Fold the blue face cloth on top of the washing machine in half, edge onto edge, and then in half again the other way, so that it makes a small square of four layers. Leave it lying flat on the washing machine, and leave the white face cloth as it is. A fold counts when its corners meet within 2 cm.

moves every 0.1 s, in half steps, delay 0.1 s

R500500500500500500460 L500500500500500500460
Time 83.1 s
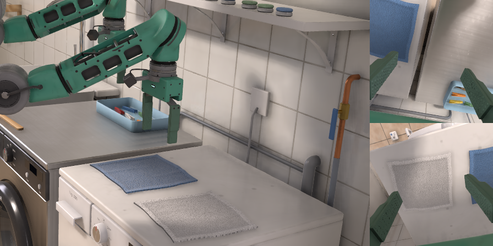C516 R491611605500600500445500584104e405584590 L453603708500600500445500584104e365570693

R501508512500492500460 L504510500500508500460
R505522531500482500460 L513524502500520500460
R507536557500466500500 L521544503500534500500
R512548580500454500500 L529558505500546500500
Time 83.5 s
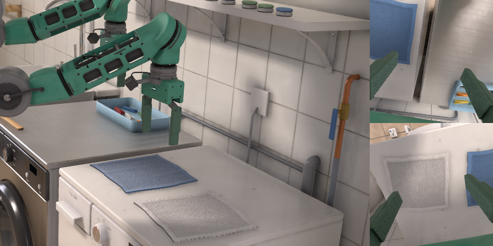C516 R492615609500600500438500578103e406586590 L454606708500600500454500589102e365571693

R512554593500444500460 L533566505500556500460
R513556600500440500460 L538566505501562498460
R514552603501438498460 L538566505501562498460
R513550605503438499460 L538564505498562499460e525500503
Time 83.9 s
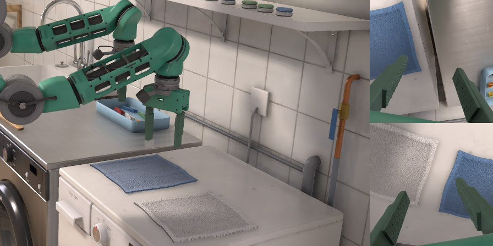C516 R494626630500600499411500546070e411591595 L462620709500600500495500600069e370576693

R514544603502440501464 L539556506498562499465
R516542604500438500500 L539552506501564498500
R514536603501438498500 L539548506501564498500
R513534605503436499500 L538548505500564500500
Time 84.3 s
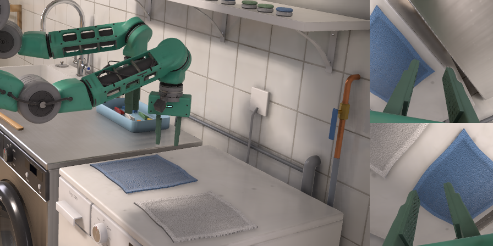C516 R498637654500600499400500496030e419593606 L471634710499600500546500589030e378575695

R515528601503440499500e534476548 L537540507498562499500e533500505
R515522597501442498500e533470550 L537534507499560497500e532500507
R511516581500450500500 L530526506501550498500
R508512564502462501500 L523520503500538500500
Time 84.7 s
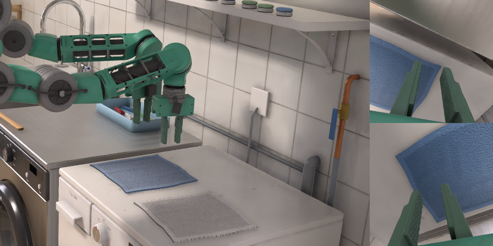C516 R500642673500600499409500459029e425589614 L478641712500600500576500565030e384574696

R506504537503478499500 L515510501501522498500
R502502514501490498500
L498502499500502500500
L500500500
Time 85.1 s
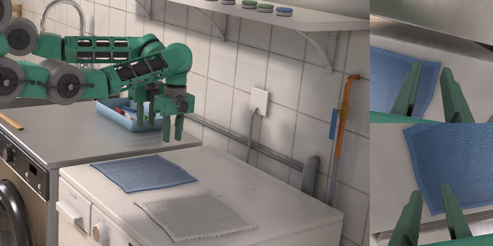C516 R501643680500600500416500446029e428586619 L480643712500600500585500553030e387573696

hold
L500500500
B501495500
B504482500
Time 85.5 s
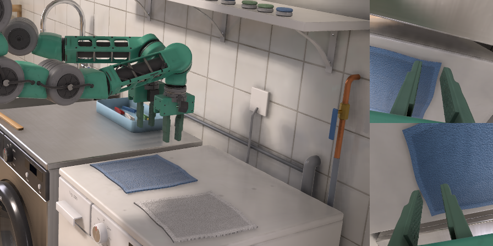C516 R501643680500600500416500446029e428586619 L480643712500600500585500553030e387573696

B508468500
B510462500
B508468500
R496502504 B504481500
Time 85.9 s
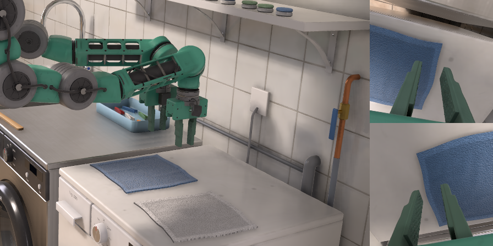C516 R513642669501600500415500447029e439586609 L492642701500600500585500553030e398573686

hold
hold
hold
hold
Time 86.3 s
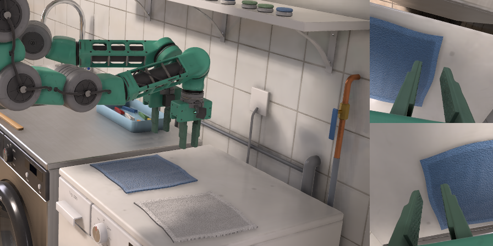C516 R512643668500600500416500447029e440586608 L492643701500600500585500553030e399573685

hold
hold
hold
R500514500e500498500 L500514500e500514500
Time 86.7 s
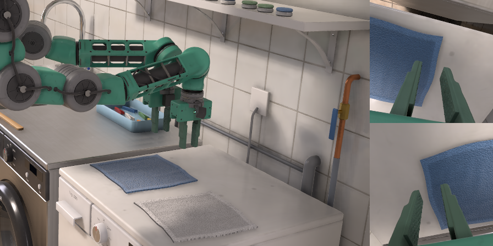C516 R513643668500600500415500447029e440586608 L492643701500600500585500553030e399573685

R498528499e500496500 L500528500e500526500
R496546498 L496546498
R496558500 L498556499
R497564501 L498564499
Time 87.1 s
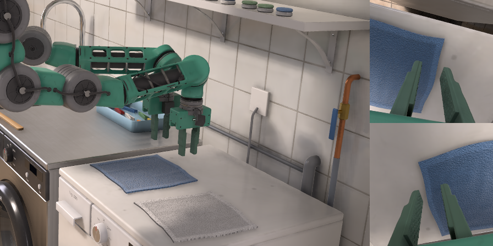C516 R512651668500600500415500447029e440587608 L492651701500600500585500553030e399578685

R497564501 L498564499
R498552499 L498552499
R498538499 L498538499
R502526501 L500528500
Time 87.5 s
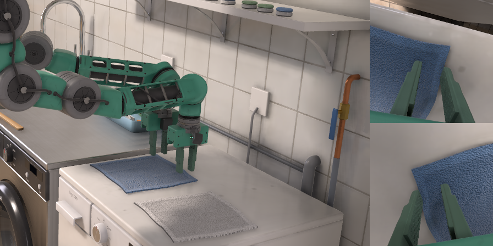C516 R512662668500600500415500447029e440590608 L491662700500600500585500553030e400580685

R502520501 L500522500
R500512500e500512500 Le500500500
hold
hold
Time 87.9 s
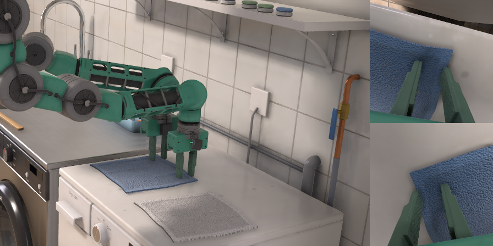C516 R512665668500600500415500447029e440592608 L491665700500600500585500553030e400581685

L500502500
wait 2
R498504499500500500490 L498504499500500500490
R496506498500500500490 L496506498500500500490
R493506496500500500490 L495506497500500500490
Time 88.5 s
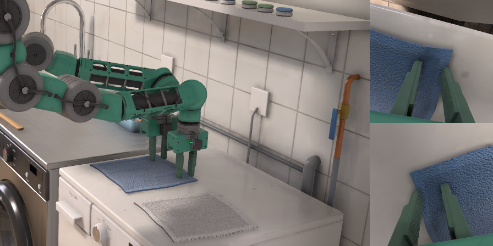C516 R512665668500600500415500447029e440592608 L491665700500600500585500553030e400581685

R490508493 L491508496
R490508493500500500490 L487508494500500500490
R490508493500500500490 L487508494500500500490
R489508495499500502492 L487508494500500500492
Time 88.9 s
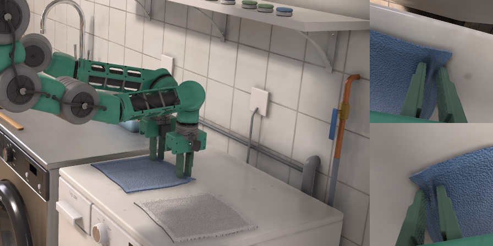C516 R511666667500600500415500447015e438594607 L490666700500600500585500553015e399582685

R489502495500500500494 L489504495501500498495
R491478496505502489500 L491480496507502490500
R488454492512502479500 L487456494512502481500
R479442488516502477500 L479446488514502476500
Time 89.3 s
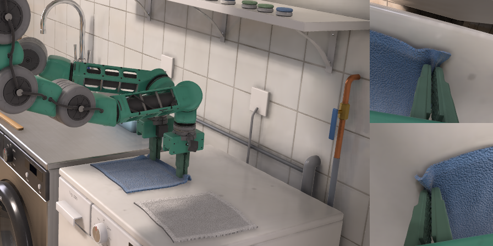C516 R509665667503600502415504447004e435596604 L489665699503600502585496553004e394586683

R472444484514502476500 L474448485514502476500
R463448480515502474490 L466452479517502475500
R459460475514502476500 L461462476516502477500
R471478481510502485500 L470478483510500485500
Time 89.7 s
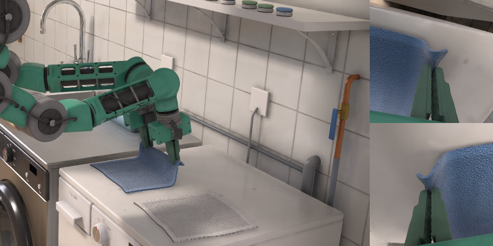C516 R502652663523596514418527450004e416603589 L482653695523596514583473549004e371597677

L491490496
R507496504
hold
hold
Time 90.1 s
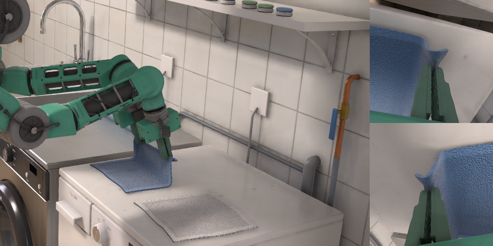C516 R500650661528595517419532452003e413604587 L480651694528594517581467549004e368598676

R474494485505500489500e460500464 L476494486505502489500e454504493
R453486473513502478500 L457486474512502479500e410516487
R434494463515502474500 L435494464514502476500
R438504463515502474500 L439504465515502474500
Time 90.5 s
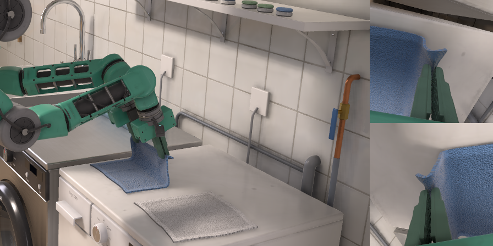C516 R495648658535591521421541454003e406604580 L476649691535591521579459546004e359599675

R450506471515502474500 L453506473515502474500
R453520473515502474500 L457520474515502474500
R457534474513502473500 L461530476515502474500
R465542481513502473500 L467538481514502476500
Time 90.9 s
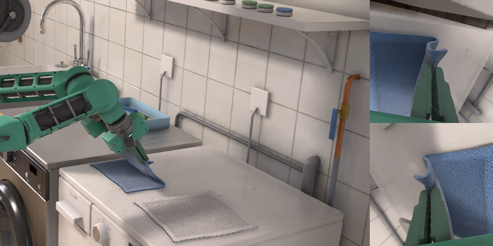C516 R483650651551581530430559460003e389605561 L464651684552580529570441540004e337604674

R478548487512502481500 L479544488512502481500
R487548491508502488500 L487548491505502489500
R495532497 L496530496503502495500
R500512500
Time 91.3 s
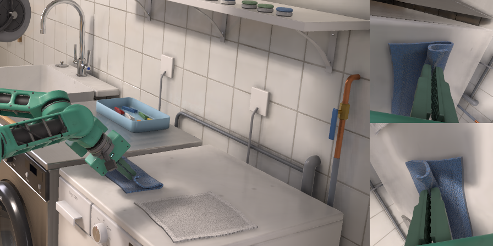C516 R477660648562570534438571466003e383604550 L459660681562571534562429534004e327606676

hold
hold
R500498500500500500513 L499498502500500500512
R498496499499500502521 L497496501499500502520
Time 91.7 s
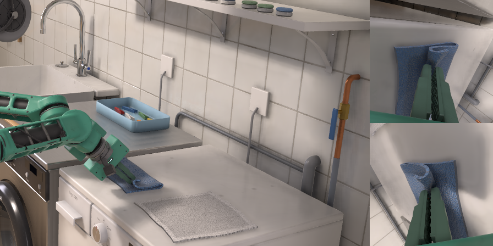C516 R477661648563570534439572467003e383604550 L459661681563570534561428533004e326606676

R497496496494500513500 L496498500493500514500
R496498496486500524500 L495500497487500527500
R495498497482500531500 L496496496482500531500
R488500496481500533500 L490498493481500533500
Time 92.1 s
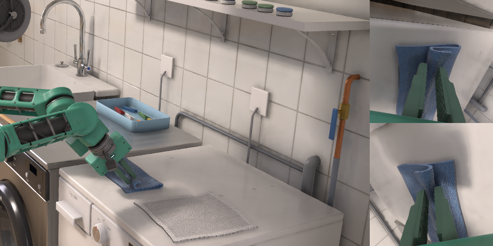C516 R476661647554579529431561462016e384604552 L458661681554579529570439538019e329606676

R482502491481500535500 L483502489481500535500
R478506489482500536500 L478508487481500535500
R476506486482500536500 L474508485481500535500
R469506482481500535500 L468506484482500536500
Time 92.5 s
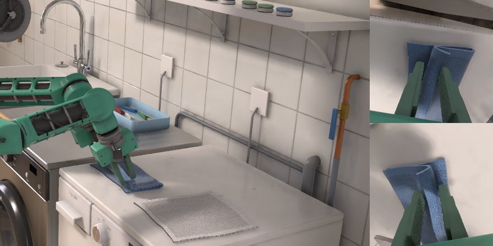C516 R473661645532593518418537455024e389605561 L454662678532593517582464545024e338604674

R463504480481500535500 L463502480482500536500
R461498479481500533506 L463496480481500533506
R467478481484500528500 L469478482484500528500
R475458488487500522500 L475458488489500523500
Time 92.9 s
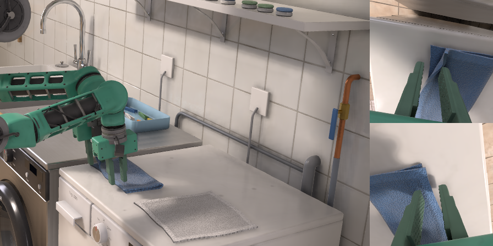C516 R465661641508600505413510452024e395604568 L447661674508600504587491548024e346601674

R487440494493502514500 L487440494494500513500
R498434499e509490509 L498436499497500505500e511472501
R500456500e507494508 L500456500
Re504496504
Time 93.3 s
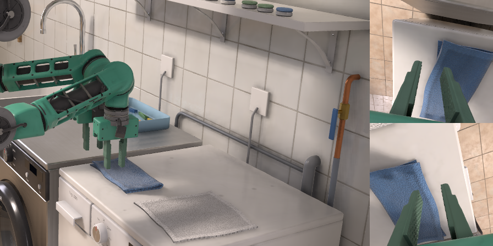C516 R463649640500600501412501452030e398601572 L444649673500600500588500548030e350596674

hold
L500502500
hold
hold
R506498501500488500500 L492494521500500500540
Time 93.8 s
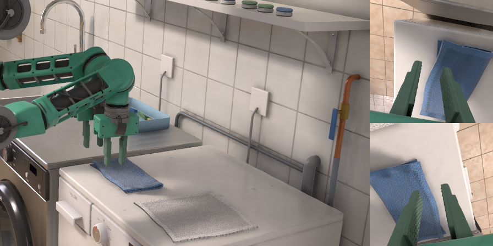C516 R463648640500600500412500452030e398600572 L444648673500600500588500548030e350595674

R510496503500472500500 L481486544500498500540
R515494505500458500500 L467478571500498500540
R519494507500448500500 L458474589500498500540
R523496507498440499500 L452470601500498500540
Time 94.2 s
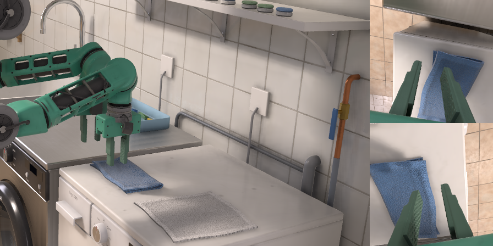C516 R465648640500600500422500437030e400600574 L441646682500600500588500548033e347594675

R525496508500436500500 L451468608502498501540e476498504
R526498506500436500500 L451468608502500501540
R526502506501436498500 L451470605500500500540e492500503
R523504507501436498500e506500505 L450468607502498501536e499496506
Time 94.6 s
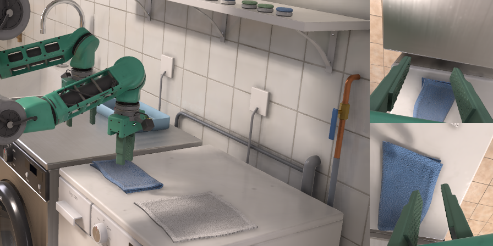C516 R470647642499600500458500409030e403598577 L430639704500600500587500549068e341593676

R523506507500436500500 L449468609e506496510
R525508508500436500500 L451466608502498501500e513494513
R528512507500434500500e510496507 L451468609e517496520
R523514507500438500500e508502506 L453470604500498500500e521494526
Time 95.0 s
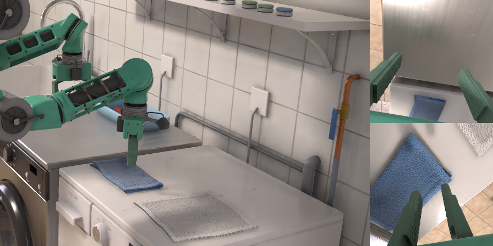C516 R475648643500600500504500400030e406597580 L419632726500600500586500550096e342592677

R522516506498442499500 L457472597
R517512506500454500500 L466476579502498501500
R513510504500466500500 L474484556
R507506499500482500500 L486492529
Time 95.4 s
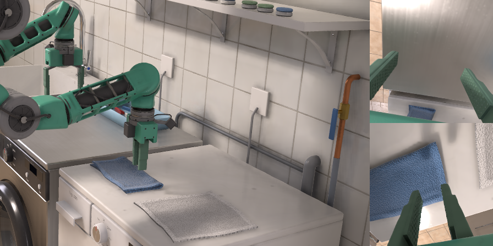C516 R480651645500600500547500412030e410596583 L409626748500600500586500551104e346590684

hold
L498500499
hold
R499502502
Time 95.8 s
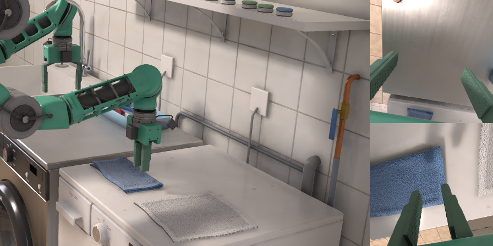C516 R481652645500600500551500414030e410596583 L408625750500600500586500551104e346589684

R499520502
R500540500
R500550500
R500546500
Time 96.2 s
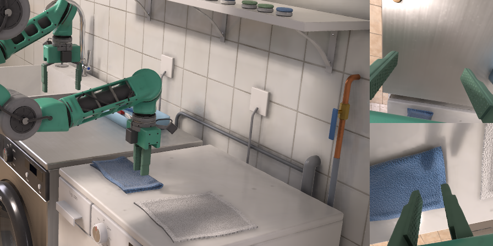C516 R480656645499600500551500414030e410598583 L408625750500600500586500552104e346589684

R500538500
R500526500501500498490
R499512502
R499506502500500500490
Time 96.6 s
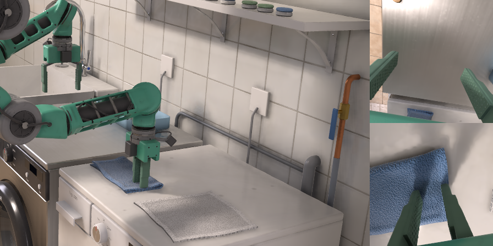C516 R481664645500600500551500414030e409600582 L408625750500600500586500552104e346589684

R496506503
R495506506
R494508508500498500490
R494506508500498500490
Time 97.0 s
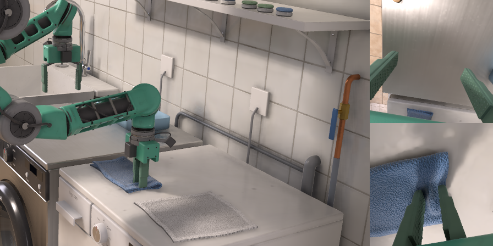C516 R480665646500600500551500414019e410600583 L408625750500600500586500552104e346589684

R493506505500500500492
R494502504498500499495
R496478504489500495500 L500500500
R494454508478500489500
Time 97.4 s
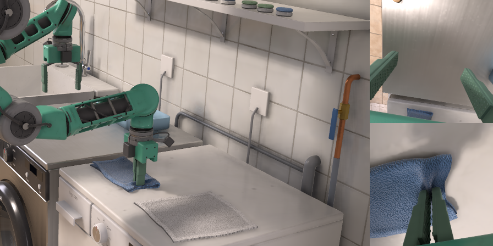C516 R479665647501600500552500414005e410600583 L408625750500600500586500552104e346589684

R490442520474500485500
R484444528474498485500
R477452538474498485490
R473458540476500486500
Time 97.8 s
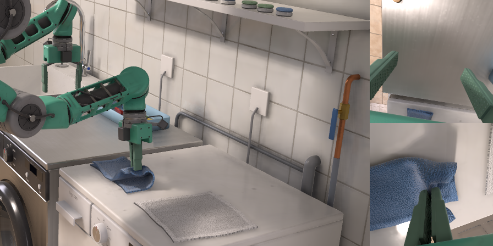C516 R477655651510598483551481416004e411596588 L408625750500600500586500552104e346589684

R482476527487500491500
R495490511495500497500
Re500480500
R501500498
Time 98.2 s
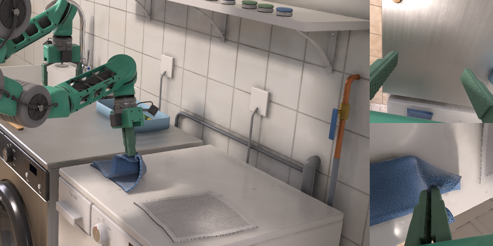C516 R473649656517595473550468419003e413593594 L408625750500600500586500552104e346589684

hold
hold
R502504496502500501500
R512518481511500505500e495502479 Le500502500
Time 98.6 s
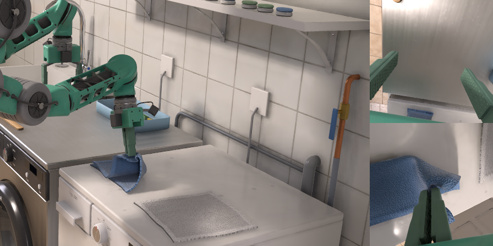C516 R473649656517595473550468419003e413592593 L408625750500600500586500552104e346589684

R522534464519500512500
R525546459524500514500
R520548468524502514500
R512548479526502515500
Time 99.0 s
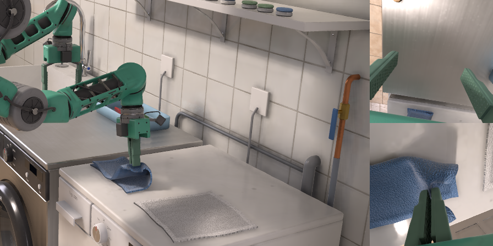C516 R477655650510598484551481416003e411594587 L408625750500600500586500552104e346590684

R508542488524502514526
R507526490516500508500
R507508490
R507496490
